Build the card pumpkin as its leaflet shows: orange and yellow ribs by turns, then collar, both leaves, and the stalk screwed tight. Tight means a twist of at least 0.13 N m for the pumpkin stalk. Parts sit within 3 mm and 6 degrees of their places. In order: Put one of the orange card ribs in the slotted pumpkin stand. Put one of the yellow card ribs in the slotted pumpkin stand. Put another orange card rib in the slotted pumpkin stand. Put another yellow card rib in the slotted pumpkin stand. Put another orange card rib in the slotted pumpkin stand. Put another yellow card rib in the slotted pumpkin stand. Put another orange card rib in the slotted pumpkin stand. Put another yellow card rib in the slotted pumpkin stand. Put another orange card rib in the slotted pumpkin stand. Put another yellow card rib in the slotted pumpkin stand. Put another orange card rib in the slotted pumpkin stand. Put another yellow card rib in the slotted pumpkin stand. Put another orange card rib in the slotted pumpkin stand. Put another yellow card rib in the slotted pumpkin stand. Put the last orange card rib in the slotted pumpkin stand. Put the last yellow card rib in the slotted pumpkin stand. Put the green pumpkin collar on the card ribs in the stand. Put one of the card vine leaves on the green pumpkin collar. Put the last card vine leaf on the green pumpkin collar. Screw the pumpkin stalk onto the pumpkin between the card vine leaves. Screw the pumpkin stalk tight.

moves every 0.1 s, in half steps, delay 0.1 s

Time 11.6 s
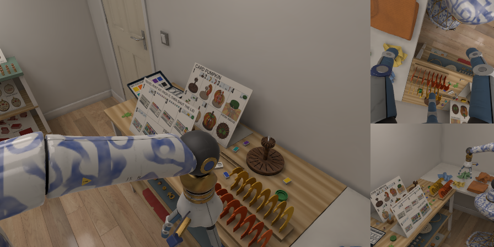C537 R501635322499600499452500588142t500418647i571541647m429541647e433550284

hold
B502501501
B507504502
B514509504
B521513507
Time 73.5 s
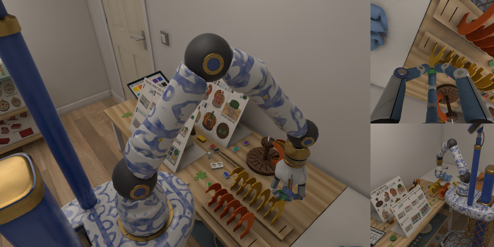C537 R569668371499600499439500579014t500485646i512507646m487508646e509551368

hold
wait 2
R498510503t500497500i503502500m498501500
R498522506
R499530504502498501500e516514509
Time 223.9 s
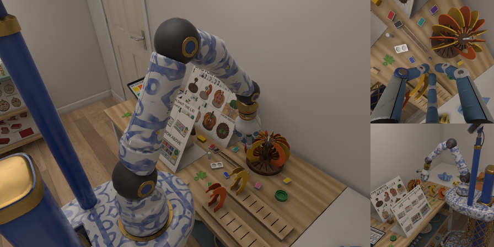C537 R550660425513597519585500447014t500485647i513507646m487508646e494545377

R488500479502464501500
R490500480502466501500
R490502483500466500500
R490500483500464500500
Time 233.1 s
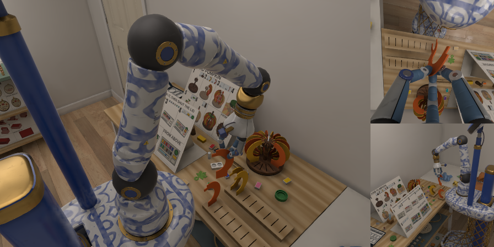C537 R527640391474596493475500597000t500492646i504504646m495504645e485538356

R513498517501534498500
R514498515501534498500
R515498513500536500500
R517500515500536500500
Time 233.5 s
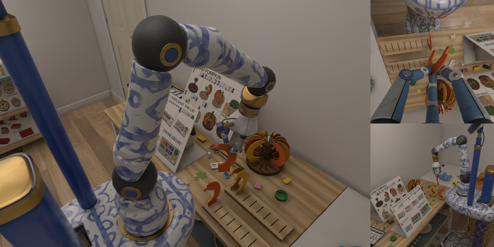C537 R530640395473596501502500600000t500492646i504504646m495504645e487539356

R517498517501534498500
R515498516501534498500
R513498517500534500500
R514498518500536500500
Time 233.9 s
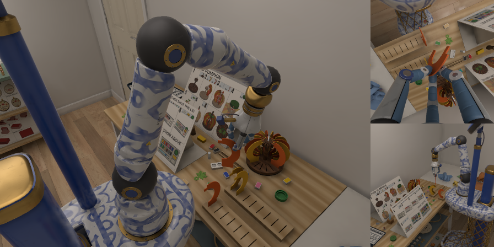C537 R534640399475596508529500596000t500492646i504504646m495504645e489539357

R514498518501536498500
R513500517501534498500
R512500514500534500500
R512498514500536500500
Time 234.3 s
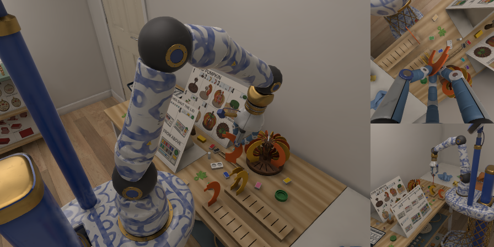C537 R537640403478597514553500585000t500492646i504504646m495504645e489540357

R512496514501536498500
R515498513501534498500
R514498515500534500500
R515498516500536500500
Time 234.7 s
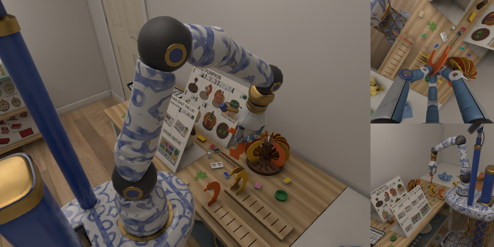C537 R540639406483597519574500567000t500492646i504504646m495504645e489540358

R514496515500536500500
R514496515500534500500
R514498518500534497500
R514498518500536497500
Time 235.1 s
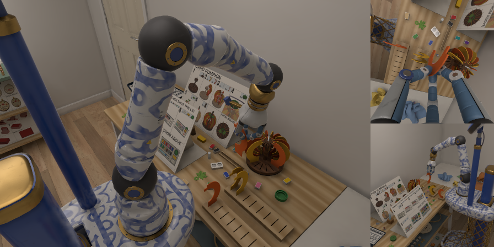C537 R543639410489597523589500545000t500492646i504504646m495504645e489540359

R513498517500536500500
R511500515500534500500
R511500515500534500500
R512498514500534500500
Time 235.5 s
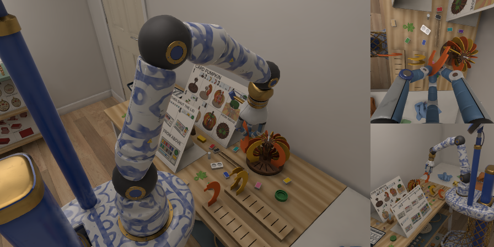C537 R546639414495597524598500519000t500492646i504504646m495504645e489540360

R514496515501534498500e502502501
R515496516501536498500
R515496516500536500500
R515498516498534499500
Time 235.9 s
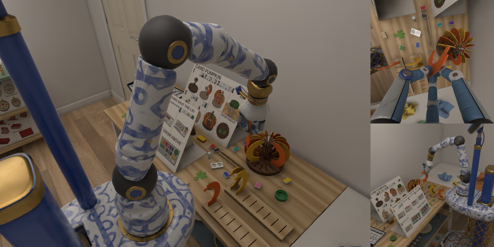C537 R549638417502597525600500492000t500492646i504504646m495504645e489540361

R517498515498534499500
R515498513500536500500
R513498517500536500500
R513498517500534500500
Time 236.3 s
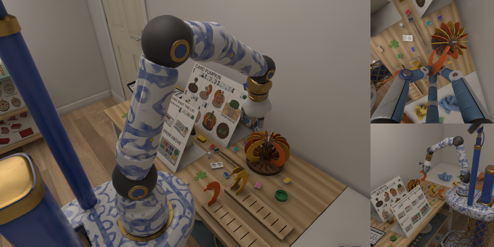C537 R553638421509597523594500465000t500492646i504504646m495504645e490541363

R513498519500534500500
R513500519500536500500
R513500519500534500500
R514504518498534499500
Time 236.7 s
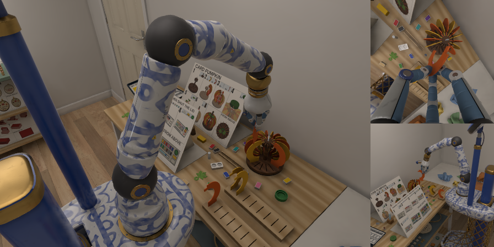C537 R556638425514597519581500442000t500492646i504504646m495504645e491542367

R514510518500536497500
R513526517501532498500
R509548511500526500500
R505572506500518500500
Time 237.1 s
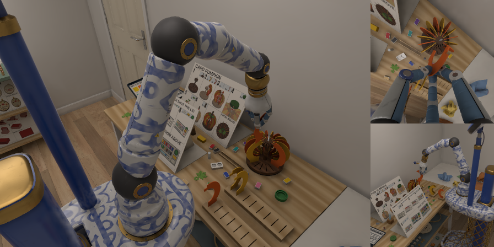C537 R559642429518597515564500423000t500492646i504504646m495504645e493543372

R500588503501508498500
R499590502
R499584502502500497500
R500560500
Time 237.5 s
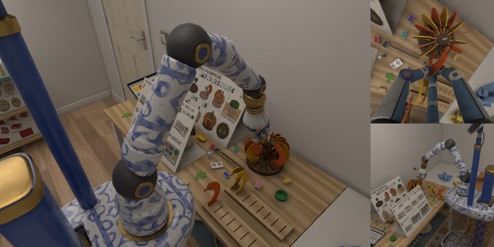C537 R559661429519597514559500419000t500492646i504504646m495504645e500549378

R498526499501498496500
R498506499
hold
hold
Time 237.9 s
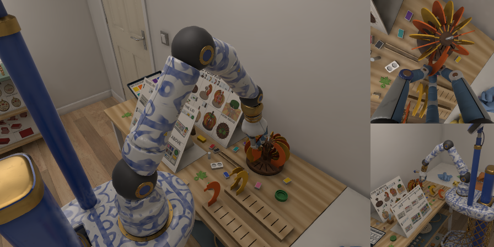C537 R559667430522596515560499420000t500492646i504504646m495504645e502551381

R502520501501500498500
R502538501502500497500
R500536503
R499524502501500498500
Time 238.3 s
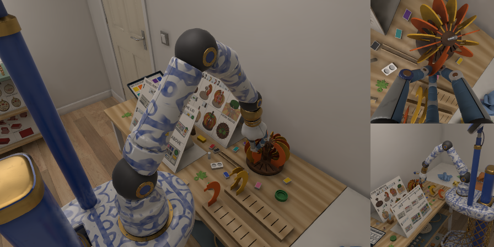C537 R560672430523596516560499420000t500492646i504504646m495504645e503553383

R500510500
hold
hold
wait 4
R503502500502500501500
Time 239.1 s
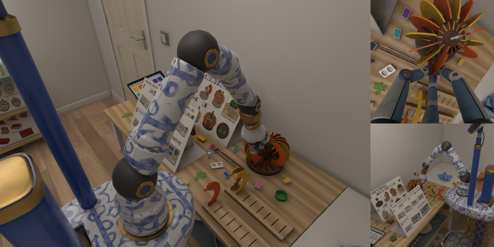C537 R560674430523596516560499420000t500492646i504504646m495504645e505554384

R504504498
hold
R501500498
hold
hold
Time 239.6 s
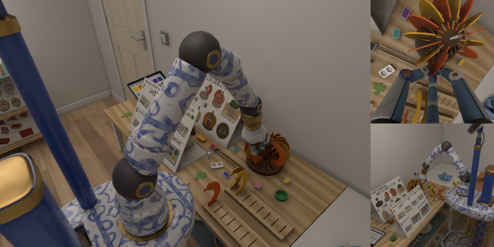C537 R560675430523596517560500420000t500492646i504504646m495504645e506555384

hold
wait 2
R500500500501498498500
R498502499
R500502497
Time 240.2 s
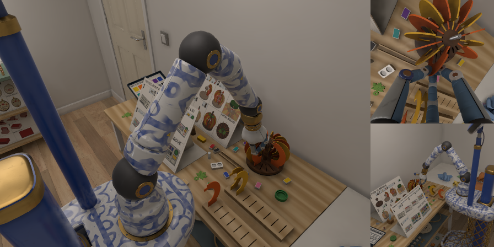C537 R560675430523596518560500420000t500492646i504504646m495504645e506555384

R501504498
R501504498
R501504498
R500504500
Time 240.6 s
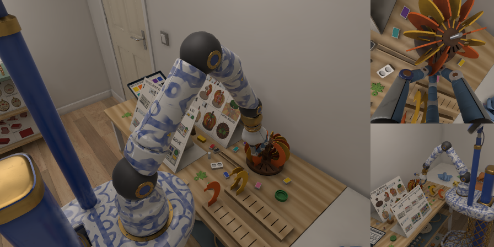C537 R561676429523596518560500420000t500492646i504504646m495504645e506555384

R500506500
hold
hold
R500500500
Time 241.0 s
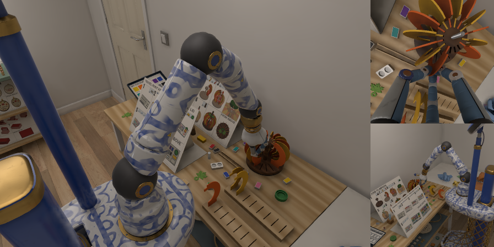C537 R560677429523596518560500420000t500492646i504504646m495504645e506555384

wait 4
Rt500516491i482488486m519488486
Rt500501500i499500500m501500500
R501498498t500499500i501500500m499500500
Rt500499499i501500499m499500499
Rt500499499i501500499m499500499
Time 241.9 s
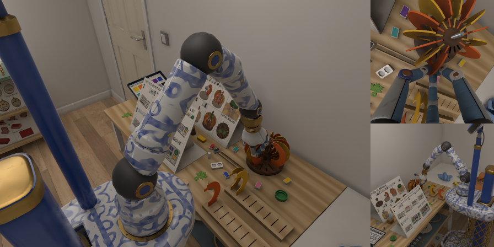C537 R561676429523596518560500420003t500489647i507505647m493506646e506555384

Rt500499499i501501499m498501499
Rt500496500i505502500m496502501
Rt500495500i505502500m495502501
hold
Rt500499500
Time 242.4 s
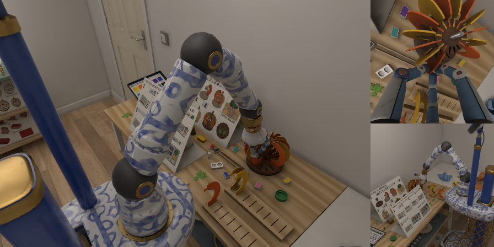C537 R561676429523596518560500420012t500485646i511507646m489507646e506555384

Ri502500500m498500500
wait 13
R500496500
R500490500
R500476500e496490485
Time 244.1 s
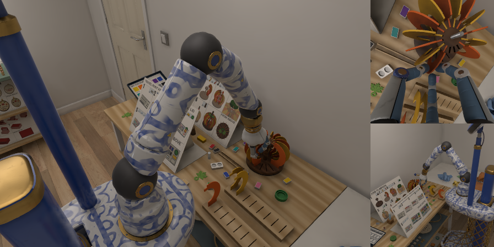C537 R561676429523596518560500420015t500485646i513507646m487508646e506555384

R500462500
R498446499500498500500
R496438499500492500500
R495452494500482500500
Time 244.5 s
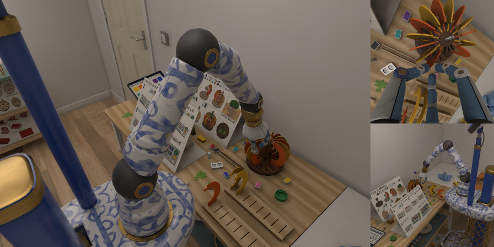C537 R561668429523596518561500421015t500485646i513507646m487508646e503551380

R498472489500470500500
R499488487499464502500
R497494488500464503500
R495496489502464501500
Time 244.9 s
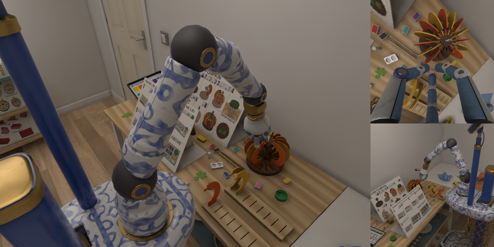C537 R560661427520596522576499435015t500485646i513507646m487508646e503548372

R495496489500464500500
R494498491499464502500
R494500491499464502500
R495500489500464500500
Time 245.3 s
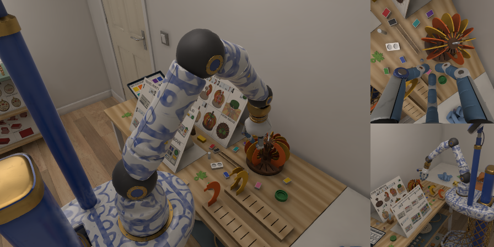C537 R558660425512596526591500458015t500485646i513507646m487508646e506549366

R495500489502464501500
R495500489502464501500
R495500489500464500500
R495500489499464502500
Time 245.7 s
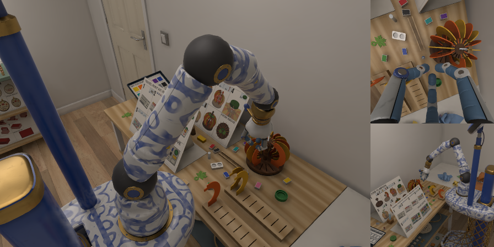C537 R557660423505596529599500485015t500485646i513507646m487508646e509550361

R494500491499464502500e520512475
R495500489500466500500
R494500488500466500500
R494500488500464500500
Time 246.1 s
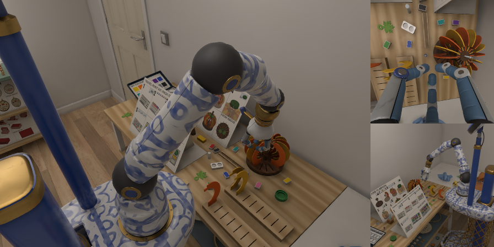C537 R556660420497596528599500512015t500485646i513507646m487508646e513552356

R495502489500464500500
R495502489499464502500
R495500489499464502500
R495500489500464500500
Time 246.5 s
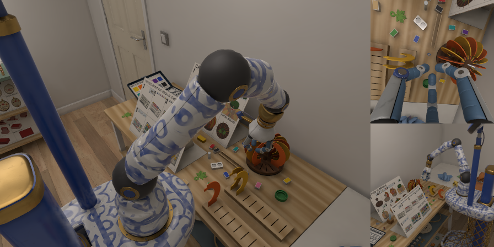C537 R554660418489596526592500539015t500485646i513507646m487508646e516554353

R495498489500464500500
R494498491500464500500
R496500492500464500500
R496500492500464500500
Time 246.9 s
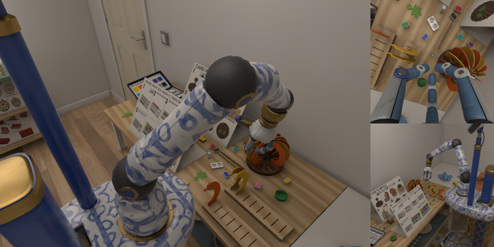C537 R553660415482596522578500563015t500485646i513507646m487508646e518557350

R494500491500466500500
R494500491500466500500
R493500493497464500500e514514495
R494500491497464500500
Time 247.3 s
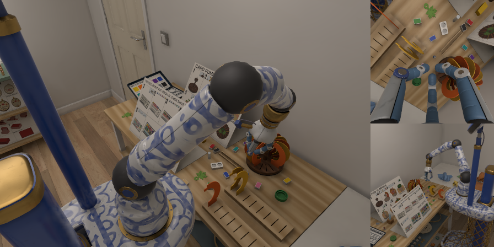C537 R552660413477596517558499581015t500485646i513507646m487508646e521559349

R496500492500464500500
R496500492500464500500
R494498491500464500500
R494498491500464500500
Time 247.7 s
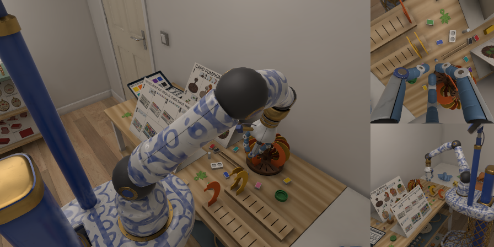C537 R551660411474596509533500594015t500485646i513507646m487508646e523562349

R494500491500464500500
R496500492500464500500
R494500491500466500500
R493500490498466499500
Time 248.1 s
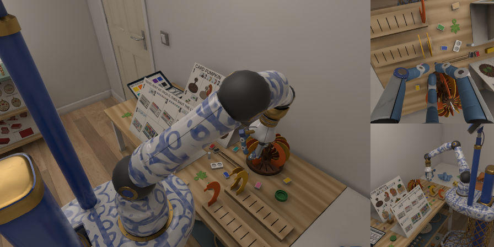C537 R550660409472596502505499600015t500485646i513507646m487508646e525563349

R493500490498464499500
R493500493500464500500
R491502491500464500500
R493504490500464500500e505508496
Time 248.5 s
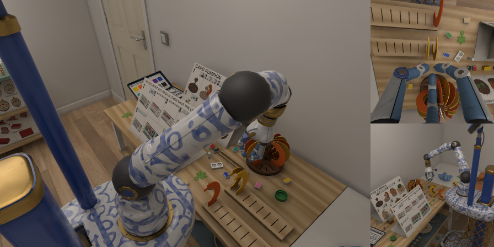C537 R548660407473596494479500598015t500485646i513507646m487508646e525564349

R493506490500464500500e508508496
R494510491500466500500e507506500
R496514492500470500500e506508502
R496518495500474500500e506510502
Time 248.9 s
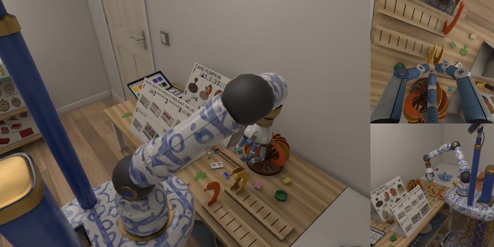C537 R547662404476596488453499588015t500485646i513507646m487508646e526565348

R496522495498480499500e508510503
R496524495498488499500
R497522498500494500500
R498514499
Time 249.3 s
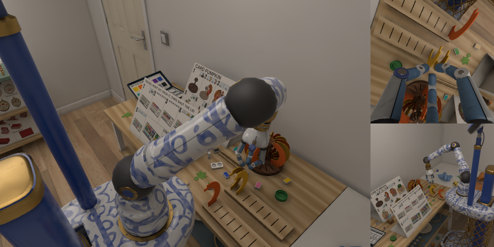C537 R546666403478596483440500580015t500485646i513507646m487508646e528567349

hold
hold
hold
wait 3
R498514506t500498500i502501500m498501500
